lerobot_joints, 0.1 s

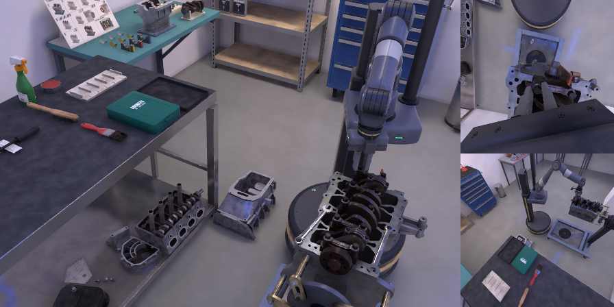R joints 13 42 67 0 71 -22, 576 -121 1016, 0 0 -100, -15 99 0, 21. Torso joints 530. Base. Camera 1714 -376 1864, -80 -10 -60, -14 99 2
{"j1.pos": 13.3, "j2.pos": 41.8, "j3.pos": 67.0, "j4.pos": 0.1, "j5.pos": 71.3, "j6.pos": -22.0, "grip.pos": 19, "t1.pos": 530.0, "forward.pos": 0.0, "left.pos": 0.0, "turn_left.pos": 0.0}

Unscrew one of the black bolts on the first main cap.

{"j1.pos": 13.3, "j2.pos": 41.8, "j3.pos": 67.0, "j4.pos": 0.1, "j5.pos": 71.2, "j6.pos": 5.0, "grip.pos": 19, "t1.pos": 530.0, "forward.pos": 0.0, "left.pos": 0.0, "turn_left.pos": 0.0}
